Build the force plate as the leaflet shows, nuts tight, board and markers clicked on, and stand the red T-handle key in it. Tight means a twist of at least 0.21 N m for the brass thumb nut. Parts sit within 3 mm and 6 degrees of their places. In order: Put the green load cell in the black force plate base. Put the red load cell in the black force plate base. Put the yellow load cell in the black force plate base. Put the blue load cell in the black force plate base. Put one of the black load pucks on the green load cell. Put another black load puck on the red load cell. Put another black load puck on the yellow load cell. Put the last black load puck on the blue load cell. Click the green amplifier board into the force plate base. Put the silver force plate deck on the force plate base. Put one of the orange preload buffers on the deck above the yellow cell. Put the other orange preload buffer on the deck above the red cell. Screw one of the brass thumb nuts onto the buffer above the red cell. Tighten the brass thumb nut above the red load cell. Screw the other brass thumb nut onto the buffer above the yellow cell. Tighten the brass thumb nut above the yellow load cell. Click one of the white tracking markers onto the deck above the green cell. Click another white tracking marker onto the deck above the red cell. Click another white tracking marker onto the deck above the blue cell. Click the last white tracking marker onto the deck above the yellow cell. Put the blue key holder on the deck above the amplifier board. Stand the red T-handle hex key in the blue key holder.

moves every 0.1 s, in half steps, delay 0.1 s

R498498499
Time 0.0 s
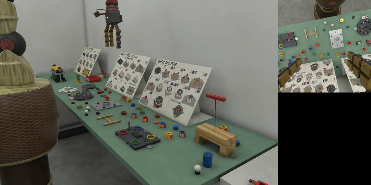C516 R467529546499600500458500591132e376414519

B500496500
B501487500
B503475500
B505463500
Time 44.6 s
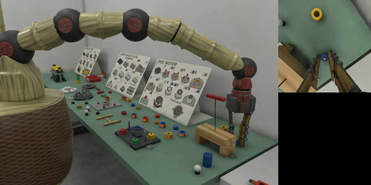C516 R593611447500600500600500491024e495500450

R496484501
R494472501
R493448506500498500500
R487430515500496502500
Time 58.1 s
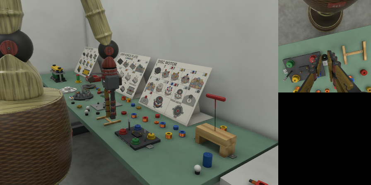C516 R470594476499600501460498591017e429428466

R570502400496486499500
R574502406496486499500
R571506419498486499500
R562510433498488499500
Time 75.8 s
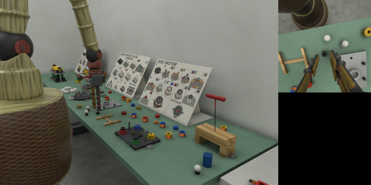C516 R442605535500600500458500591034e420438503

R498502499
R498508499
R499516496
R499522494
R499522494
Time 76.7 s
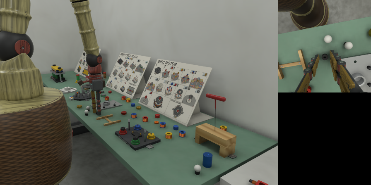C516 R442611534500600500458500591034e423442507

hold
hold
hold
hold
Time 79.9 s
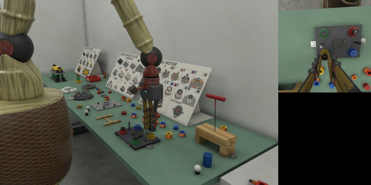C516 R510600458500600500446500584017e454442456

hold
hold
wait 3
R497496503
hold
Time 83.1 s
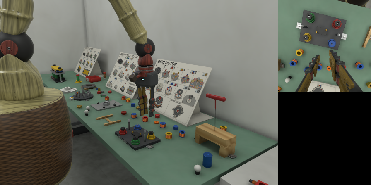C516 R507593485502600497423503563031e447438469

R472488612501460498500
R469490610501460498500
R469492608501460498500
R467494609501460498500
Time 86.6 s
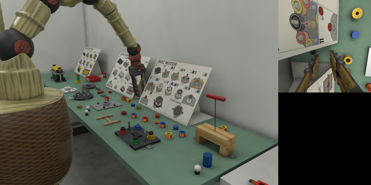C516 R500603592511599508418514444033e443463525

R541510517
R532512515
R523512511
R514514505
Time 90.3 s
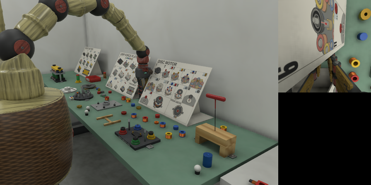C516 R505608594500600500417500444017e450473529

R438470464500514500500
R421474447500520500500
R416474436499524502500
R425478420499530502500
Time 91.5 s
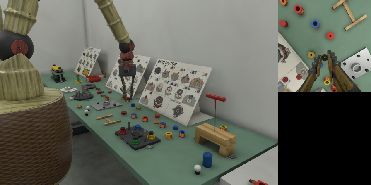C516 R484596546500600500400500501017e437442502

R537492388498536499500
R534494387498536499500
R533494389498538499500
R526496387498538500500
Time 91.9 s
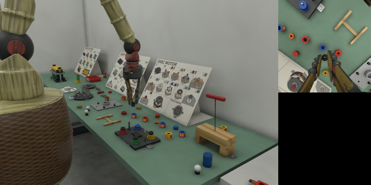C516 R492595523500600501404500527017e441439490

R520498386498538500500
R511500384498538499500
R506502387498538499500
R500506397498534499500
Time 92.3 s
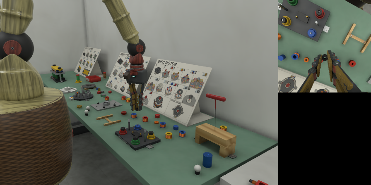C516 R496595500500600501415499553017e443437478

R498510414498530500500
R495512439498520500500
R497514464498512500500
R498516484498506499500
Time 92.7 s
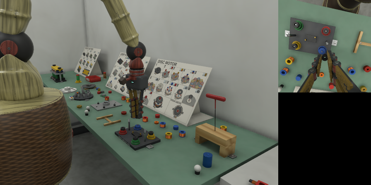C516 R496597483500600501428499569017e445437469

R501514496
R500506500
hold
hold
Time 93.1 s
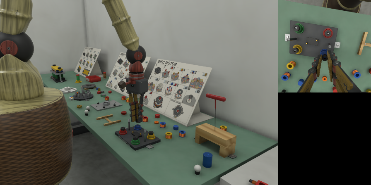C516 R496600481500600499430500571017e447439469

hold
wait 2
R498498500
hold
hold
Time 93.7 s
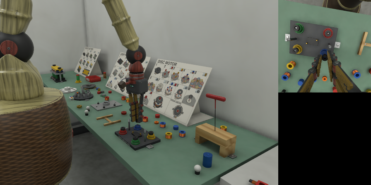C516 R496600481500600500430500571017e447439469

hold
R497502497
R497506495
R497512497
R500514498
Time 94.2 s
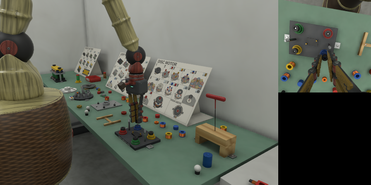C516 R496601480500600500430500571017e447439469

R498514499
R498510499500500500513
hold
hold
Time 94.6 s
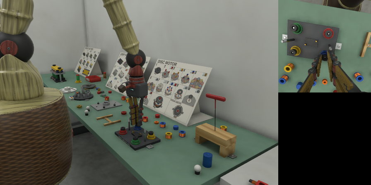C516 R496604480500600499430500571017e449441469

hold
R498498499
hold
hold
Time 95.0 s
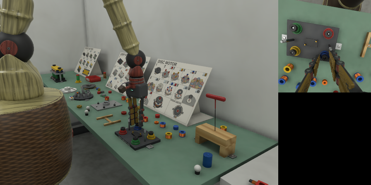C516 R496605480500600499430500571030e449441469

hold
R498486499
R498476500
R493468514502496500500
R485466530502490500500
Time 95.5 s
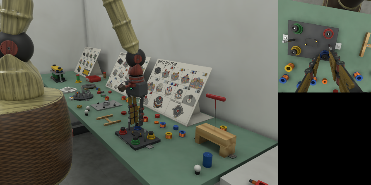C516 R496603480500600500430500571030e448440469

R477466557500482500500
R466472580500474500503
R460480596500468500500
R457484601500466500504
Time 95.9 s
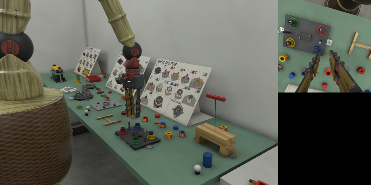C516 R491597491501600500422501562030e441436474

R458488605500466502500
R456490605502466501505
R456494605502466501500
R455494604502464501500
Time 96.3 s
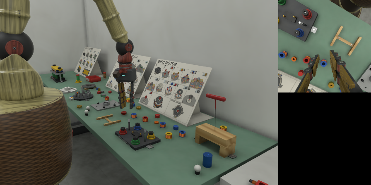C516 R482594513501600499409501542036e435435485

R455496604502464501500
R455498604502466501500
R458500605502466501500
R458500605502466501500
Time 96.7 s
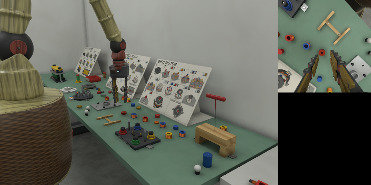C516 R473594534501600499402501518035e430436496

R455500604502466501500
R455500604502466501500
R455502604502464501500
R458502605504464501500
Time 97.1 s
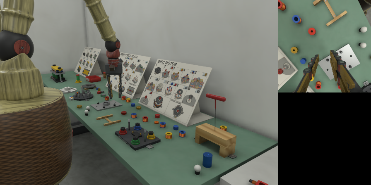C516 R463595556501600499400500493035e426439508

R458504605502466501500
R457506603502466501500
R455506604502466501500
R457506603502466501500
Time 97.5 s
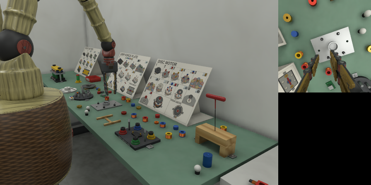C516 R454596578500600499405500469035e422445520

R457508603502466500500
R457510601502466500500
R458512597502468501500
R464512589504470501500
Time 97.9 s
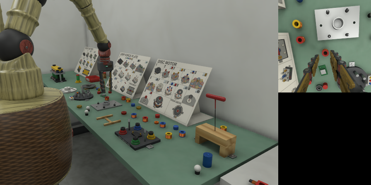C516 R445599600500600499416500446035e417453532

R471512569502476500500
R479512548502484500500
R488510526502490501500
R493508514504494501500
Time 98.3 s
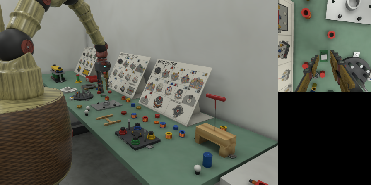C516 R438602615500600499426499432035e414461541

hold
R498500499
R500496498
R500496498500500500500
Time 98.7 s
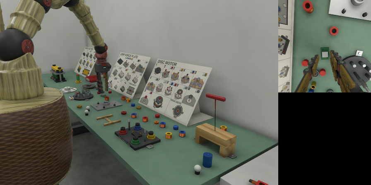C516 R437604617500600500428500430035e414463542

R500496498
hold
hold
R500500498
R499506496
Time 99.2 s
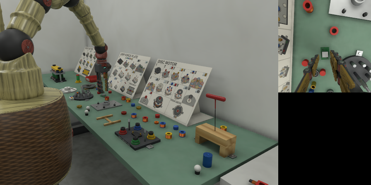C516 R438604617500600500428500430035e414463542

R499518496500502500500
R497524497
R497522497
R498514499500500500465
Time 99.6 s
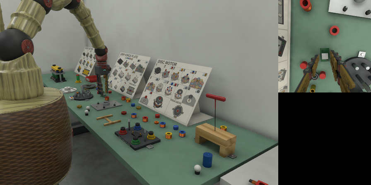C516 R437609617500600500428500431035e414466543

R500506498
R499502496
R499498496
hold
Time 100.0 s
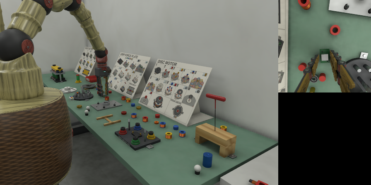C516 R437611617500600500428500431034e415468544

hold
hold
hold
hold
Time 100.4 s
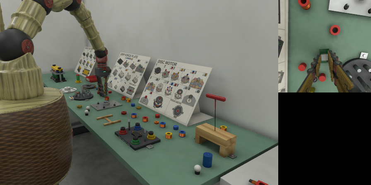C516 R437611617500600500428500431021e415468544

hold
hold
R499496496
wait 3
R499484496
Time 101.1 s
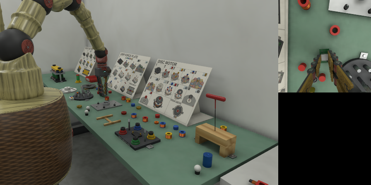C516 R437611617500600500428500431021e415467544

R502472493
R511460477502502500500
R520456456500502500500
R534452430500502500500
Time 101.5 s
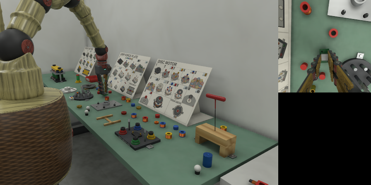C516 R439605614500600501427500432021e415464541

R544452409498504500500
R547458398
R549462396498504499500
R548468394498504499500
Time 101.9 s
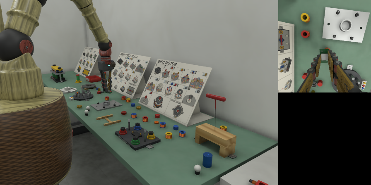C516 R448597596500600501426500433021e418452530

R548470394498504499500
R546472392498504500500
R545472390498504500500
R545476388
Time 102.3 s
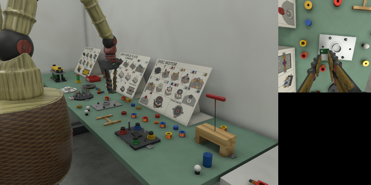C516 R459591575500600501424501436021e422442516

R545478388498504499500
R543480389498504499500
R541480389498504499500
R540482385498504499500
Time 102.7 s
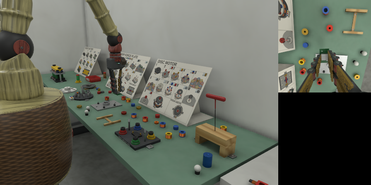C516 R468587552500600501422501438021e425435503

R540484385498504499500
R538486386498504500500
R538488386498504500500
R536490384498504499500
